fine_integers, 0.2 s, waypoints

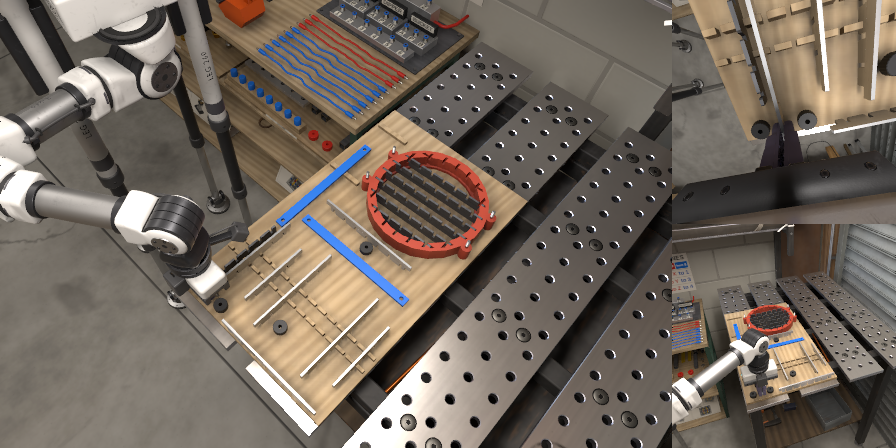R 661 -134 35, 0 -2 -100, 99 16 0, 4. Base. Camera 1077 -176 859, -41 32 -85, 60 80 1
66111,-13443,3504,20251,23827,-227,352,0,0,0

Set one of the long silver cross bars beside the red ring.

65971,-13457,4608,20217,23791,-285,49,0,0,0
